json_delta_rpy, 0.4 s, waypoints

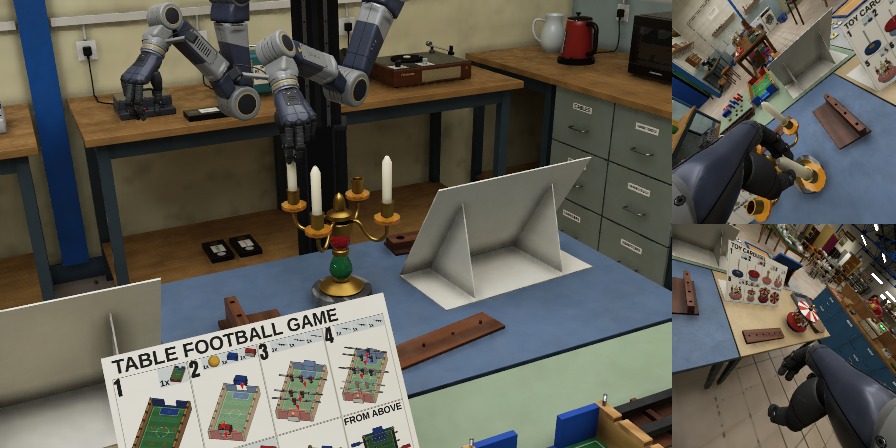R 301 -400 367, 0 0 -100, 88 -47 0, 44, tips 15 17 124, 24 76 125, 6 76 125, -10 41 66, -21 39 60. L 539 -46 321, 0 0 -100, -92 -38 0, 12, tips 15 -33 124, 23 -59 125, 6 -60 125, -10 -43 56, -22 -42 51. Base. Camera 2085 65 811, -92 -1 -39, 0 100 -3

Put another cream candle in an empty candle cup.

{"right": {"position": {"x": 0.2, "y": -0.2, "z": -0.1}, "rotation": {"roll": 0.0, "pitch": 0.1, "yaw": -0.7}, "thumb": {"thumb_x": -0.6, "thumb_y": 0.3, "thumb_z": 0.3}, "index": {"index_x": 0.0, "index_y": 0.1, "index_z": 0.0}, "ring": {"ring_x": 0.0, "ring_y": 0.1, "ring_z": -0.5}, "little": {"little_x": 0.2, "little_y": 0.0, "little_z": 0.1}}, "left": {"position": {"x": 0.0, "y": -0.2, "z": -0.4}, "grip": 0.19, "thumb": {"thumb_x": -0.1, "thumb_y": 3.8, "thumb_z": 0.4}, "index": {"index_x": 0.3, "index_y": -3.9, "index_z": 0.2}, "middle": {"middle_x": 0.0, "middle_y": -4.0, "middle_z": 0.3}, "ring": {"ring_x": -0.5, "ring_y": 0.5, "ring_z": 0.5}, "little": {"little_x": 0.7, "little_y": 0.8, "little_z": 0.9}}, "base": {"forward": -0.3, "left": -0.2, "turn_left": 0.0}}
